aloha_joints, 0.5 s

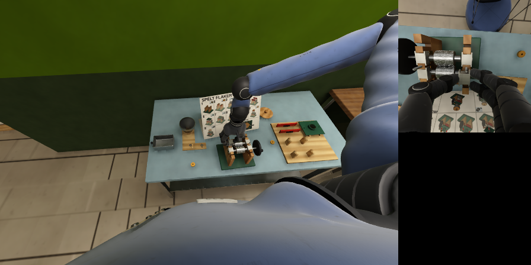R joints 94 50 -124 132 -66 -18 83, 496 -282 168, -1 -4 -100, 11 99 -4, 21, tips 0 -23 176, 15 20 178, -15 21 177. Torso joints 935. Base. Camera 125 -22 903, 53 -11 -84, -20 -98 0
[1.643, 0.878, -2.170, 2.296, -1.159, -0.321, 1.457, 0.14, 0.000, -0.023, 0.176, 0.015, 0.020, 0.178, -0.015, 0.021, 0.177, 0.935, 0.000, 0.000, 0.000]

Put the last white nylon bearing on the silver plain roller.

[1.641, 0.873, -2.167, 2.291, -1.159, -0.317, 1.457, 0.04, 0.000, -0.017, 0.175, 0.015, 0.015, 0.177, -0.015, 0.018, 0.176, 0.935, 0.000, 0.000, 0.000]
